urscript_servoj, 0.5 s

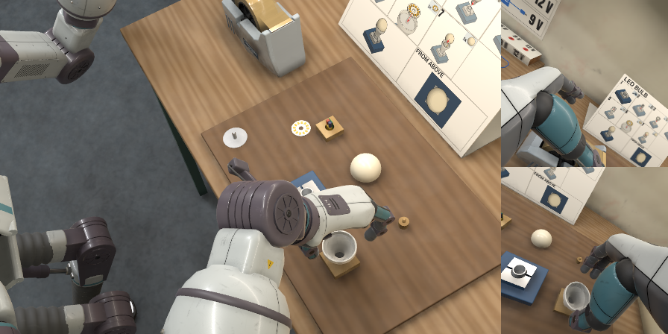R joints 104 80 -60 132 63 -75 53, 628 -337 103, 0 0 -100, 100 -1 0, 75, tips 21 11 153, 34 106 155, 9 106 154. L joints 56 34 11 138 45 -84 91, 681 258 223, 50 -77 -40, -81 -58 10, 119, tips 21 13 152, 30 -130 154, 6 -130 154. Torso joints 280. Camera 460 -693 957, 9 53 -84, 92 -37 -14
servoj([1.8084, 1.3937, -1.0456, 2.3055, 1.1054, -1.3163, 0.9325]) # right
rq_move(95) # right
set_thumb([0.021, 0.011, 0.153]) # right
set_index([0.034, 0.106, 0.155]) # right
set_middle([0.009, 0.106, 0.154]) # right
servoj([0.9779, 0.5981, 0.1847, 2.4003, 0.7925, -1.4669, 1.5820]) # left
rq_move(0) # left
set_thumb([0.021, 0.013, 0.152]) # left
set_index([0.030, -0.130, 0.154]) # left
set_middle([0.006, -0.130, 0.154]) # left
set_torso([0.280])

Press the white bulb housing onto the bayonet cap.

servoj([1.7685, 1.4002, -1.0625, 2.3114, 1.0604, -1.2800, 0.9504]) # right
rq_move(106) # right
set_thumb([0.021, 0.013, 0.153]) # right
set_index([0.034, 0.103, 0.155]) # right
set_middle([0.009, 0.103, 0.154]) # right
